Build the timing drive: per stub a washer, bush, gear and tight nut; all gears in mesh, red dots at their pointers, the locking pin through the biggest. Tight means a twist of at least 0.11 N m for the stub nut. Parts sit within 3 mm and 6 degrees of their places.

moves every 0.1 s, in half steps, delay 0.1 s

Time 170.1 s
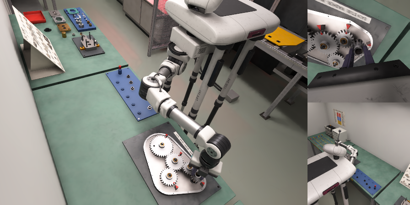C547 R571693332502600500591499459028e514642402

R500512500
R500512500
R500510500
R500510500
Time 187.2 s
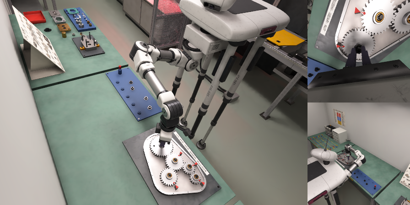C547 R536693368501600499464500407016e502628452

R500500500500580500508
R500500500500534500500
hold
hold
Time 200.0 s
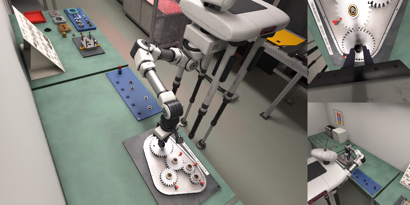C547 R536693368501600499428500431024e502629452

R500502500500380500500
R500502500500374500500
R500500500500374500500e491534495
R500500500500374500500
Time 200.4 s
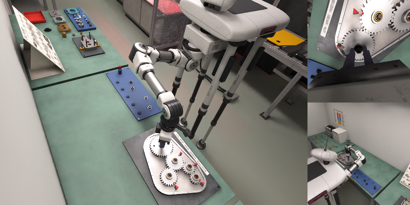C547 R536693368501600499503499400024e500635451

R500500500500374500500
R500500500500374500500
R500500500500374500500
R502502500500374500500
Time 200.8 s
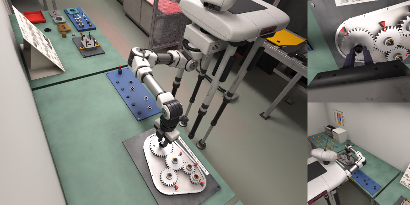C547 R536693368502600499571498430024e499639451

R502502500500372500500
R502500500500372500500
R500500500500374500500
R500500500500374500500e496524498
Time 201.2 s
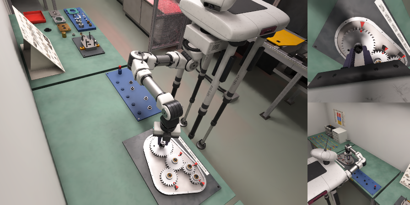C547 R536693368502600500598498521024e498644450

R500502500500374500500
R500500500500374500500
R500500500500374500500
R500500500500374500500
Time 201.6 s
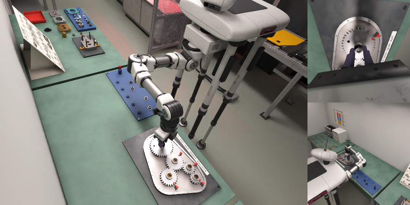C547 R536693368501600500547500588024e498648449

R500500500500374500500
R500500500500374500500
R500500500500374500500e501516494
R500500500502374500500e500502500
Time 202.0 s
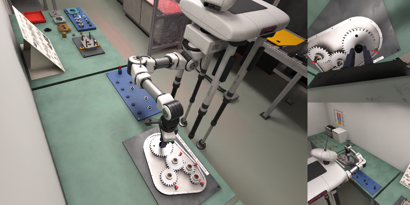C547 R536693368501600500463501593024e498650448

R500500500500374500500e502484500
R500500500500382500476
R500500502500422500500
R500500500500466500500
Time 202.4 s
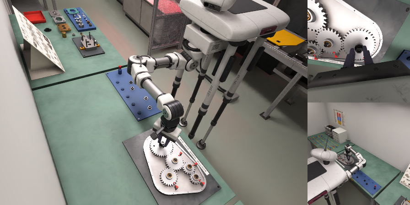C547 R536693368501600500407501535024e498649449

hold
hold
hold
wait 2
R500500498500550500500
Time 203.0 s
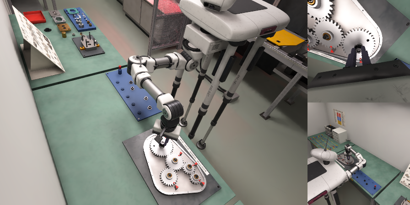C547 R536693368500600500404500529016e498649449

R500500498500598500500
R500500500500624500500
R500500500500626500500
R500500500500628500500
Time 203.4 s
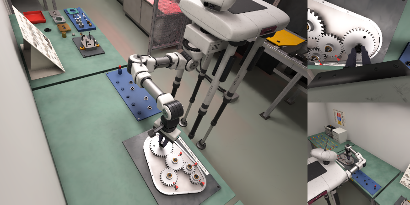C547 R536693368501600500432500573016e498647449

R500500500500626500500
R500500500500626500500
R500500500500626500500
R500500500500626500500
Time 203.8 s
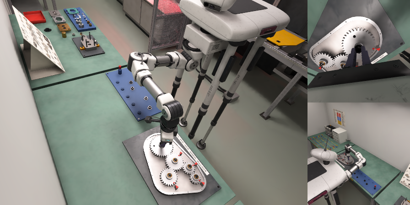C547 R536693368501600500523499597016e498643450

R500500500500626500500
R500500500500626500500
R500500500500626500500
R500500502500626500500
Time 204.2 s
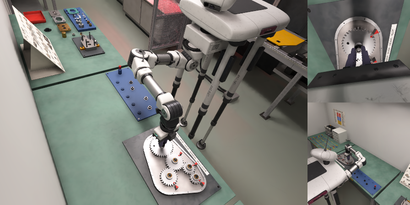C547 R536693368502600500589498545016e499638451

R500498502500626500500
R500498502502626500500
R500498502502626500500
R500498500500626500500e508478501
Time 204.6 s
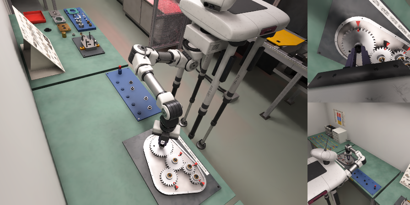C547 R536694368502600499592498461016e500633451

R500498500500626500500e500500500
R500498500500626500500
R500498500500626500500e502494500
R500498500500628500500e500502498
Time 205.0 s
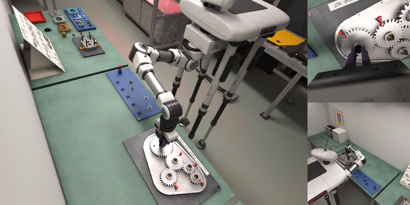C547 R536694368501600499529499404016e501632452

R500498500500628500500
R500498500500626500500
R500498500500618500510
R500498500500578500508
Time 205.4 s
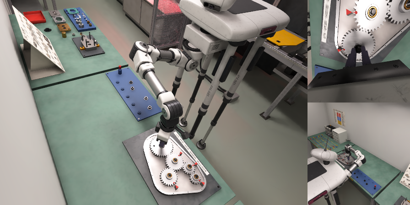C547 R536694368501600499455500411016e501630452

hold
R500498498500506500500
hold
R500500500
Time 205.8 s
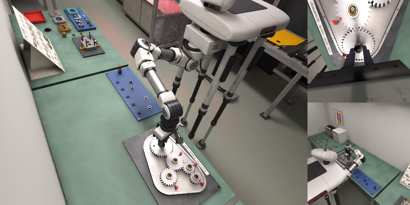C547 R536693368501600499427500432024e502628452

R500500502500490500500
R500500502500450500500
R500502500500406500500
R500502498500380500500e487538494
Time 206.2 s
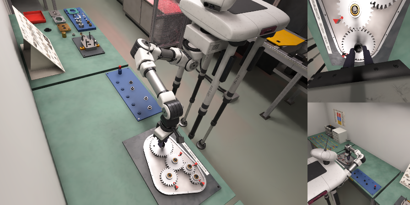C547 R536693368501600499443500418024e501630452

R500502500500376500500
R500500500500374500500
R502500500500374500500
R500500500500374500500
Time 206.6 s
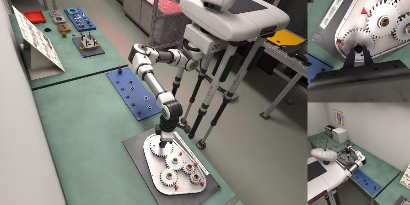C547 R536694368501600499514499401024e499635451

R502502500500374500500
R500500500500374500500
R502500500500374500500
R500500500500374500500
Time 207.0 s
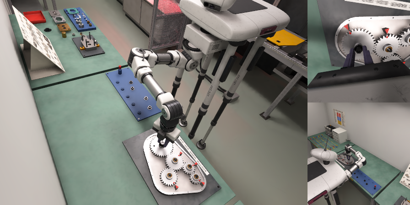C547 R536694368502600500585498447024e498640450

R500500500500374500500e496526496
R500500500500374500500
R500500500500374500500
R500502500500374500500
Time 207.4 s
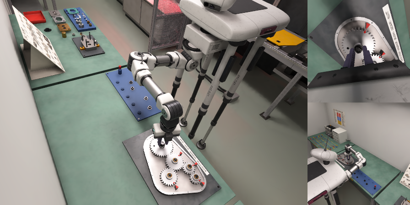C547 R536693368501600500591499541024e498645449

R502500500500374500500
R500500500500372500500
R500500500500372500500
R500500500500374498500
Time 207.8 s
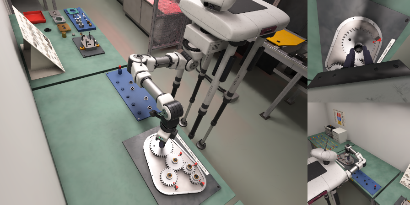C547 R536693368501600500537500593024e498647449

R500500500500374498500e498520498
R500500500500374500500
R500502500500374500500
R500500500500374500500e500500500
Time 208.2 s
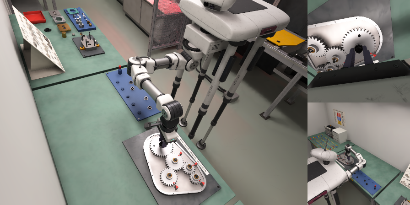C547 R536694368501600500453501588024e497651448

R500500500500382500476e499484506
R500500500500422500500
hold
R500500500500494500500
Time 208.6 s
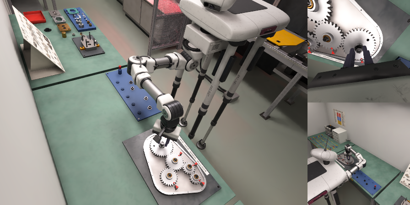C547 R536693368501600500405501531019e498649449

hold
hold
hold
hold
R500500498500548500500
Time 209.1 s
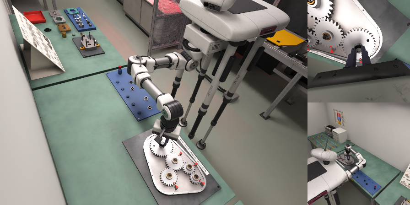C547 R536693368501600500404501529016e498649449

R500500498500594500500
R500500500500620500500
R500500500500622500500
R500500500500622500500
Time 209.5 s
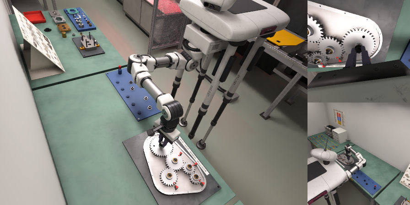C547 R536694368501600500447500585016e498646449

R500500500500622500500
R500500500500622502500
R500500500500622502500
R500500500500622500500
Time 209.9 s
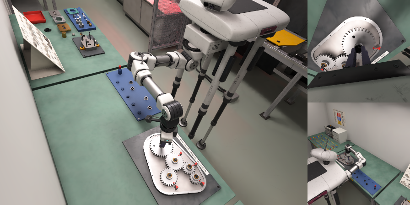C547 R536694368501600500528500596016e498643450

R500500500500622500500
R500500500500620500500
R500500500500620500500
R500500502500622500500
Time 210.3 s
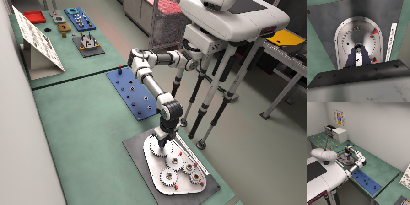C547 R536694368502600500590498544016e499639450

R500500502500622500500
R500500502500622500500
R500500502502622500500
R500498500502622500500
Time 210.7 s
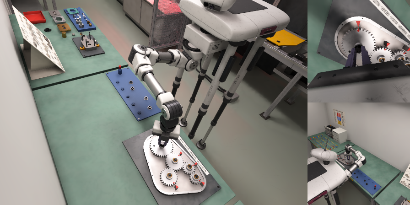C547 R536694368502600499592498462016e500634451

R500500500502620500500e504490500
R500498500500620500500e500498500
R500498500500620500500
R500500500500606500500e500502498
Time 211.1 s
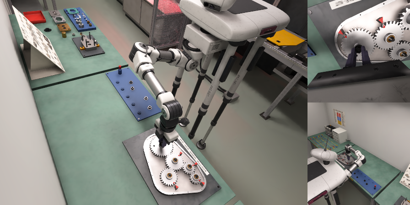C547 R536694368502600499544499410016e500632452

R500500500500590500500e498510498
R500498500500572500500
R500498500500558500500
R500498500500546500500
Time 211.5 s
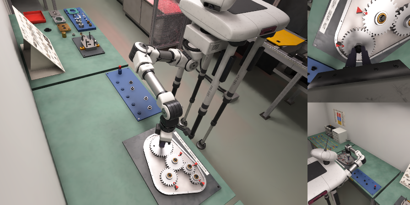C547 R536694368501600499482499402016e501631452

R500498500500536500500
R500498500500526500500
R500498500500518500500
R500498500500512500500
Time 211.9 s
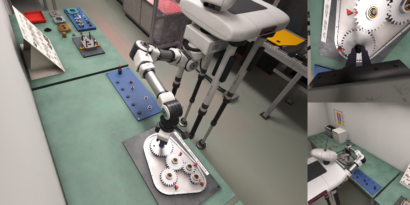C547 R536694368501600499463500407016e501630452

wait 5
R500496498
hold
hold
R500496498500508500500
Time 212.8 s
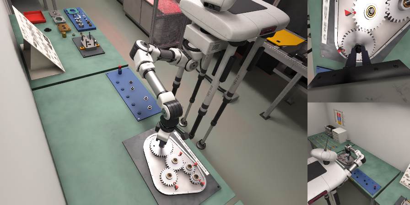C547 R536694368501600499461500408016e501630452

R500496498500518500500
R500496498500524500500
R500496498500524500500
R500496498500516500500
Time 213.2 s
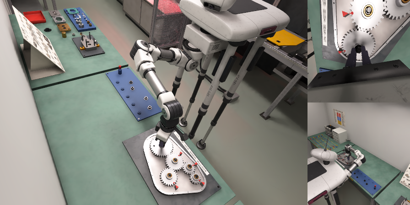C547 R536694368501600500453500412016e502629452

hold
R500500500500496500500
hold
hold
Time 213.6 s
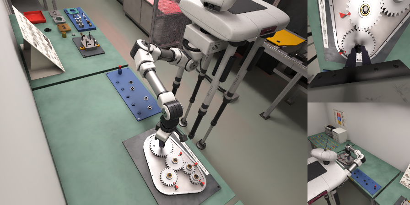C547 R536694368501600500449500414017e502629451

hold
hold
R500500500500502500510
R500500500500502500508
R500498500
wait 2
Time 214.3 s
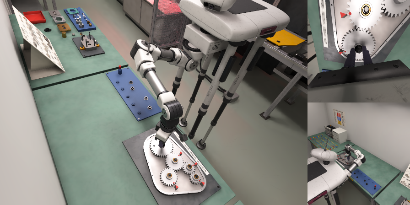C547 R536694368501600500450500414024e502629452

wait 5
R502502500
hold
hold
hold
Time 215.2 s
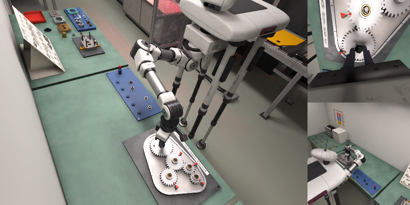C547 R536694368501600500449500414024e502629451

R500486500e496508502
R500474502500498500500e492516501
R495470509500494500500e489514509
R489476525500484500500
R477486558500462500500
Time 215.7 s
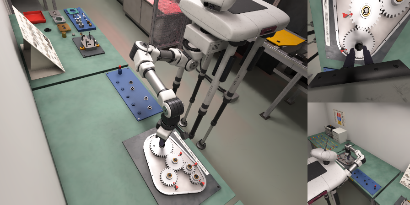C547 R536689369501600500452500412024e500631454

R465494591502440500500
R454500617502422500500
R451500629502414498500
R450500635502410498500e458536636
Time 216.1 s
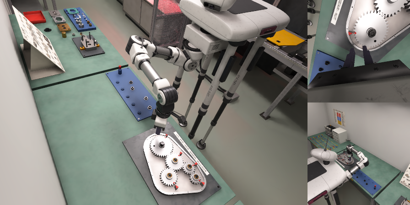C547 R530688384500600500485500401024e494631467

R448500635502408498505
R448502635502408500500
R448500635502410500500
R448500635502410498500
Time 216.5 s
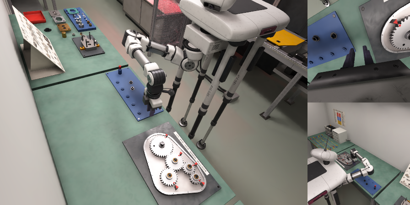C547 R519688411500600500546500411030e487638495

R448500635502408498500e525526650
R448502637502408498500e546502656
R448500637502410500500e560500654
R448500637502410498500e573502646
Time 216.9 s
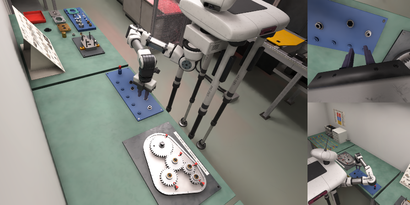C547 R508688441500600500593500462029e495644533

R448500635500410498500e587498633
R450500631500412498500e593500620
R453502623500416500500e591510603
R460516604502428500500e577514580
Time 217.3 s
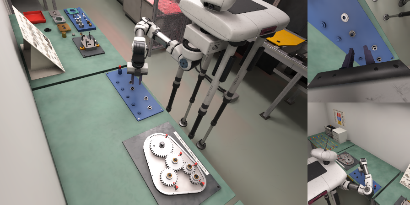C547 R497688467500600500597500522029e513645558

R468530583502444500500e566506558
R480542554502462500500e542510535
R488544531500478500500e524518521
R494536513500490500500
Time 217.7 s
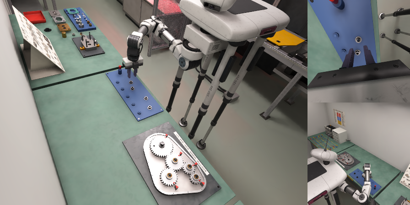C547 R492694482500600500584500555029e522648567

R498520504
R500508500
hold
hold
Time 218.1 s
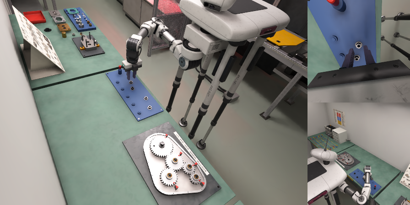C547 R491698483500600500582500557029e523650567

hold
R500500500
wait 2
R500506500
R500514500500502500500
R500530500
R500538500
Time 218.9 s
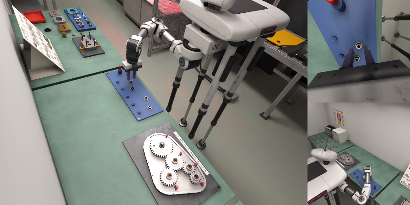C547 R491700483500600500583500556029e523651567

R500534500
R500522500
R500510500
R500504500
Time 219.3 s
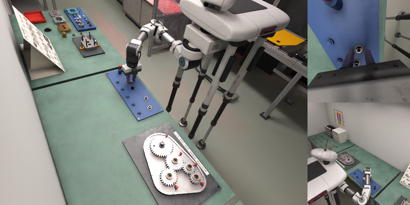C547 R491706483500600500583500556029e523653568

hold
R500500500500500500471
hold
hold
hold
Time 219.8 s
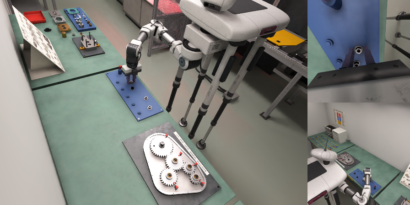C547 R491706483500600500583500556020e523653568

hold
hold
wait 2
R500486498
R503470492500498500500
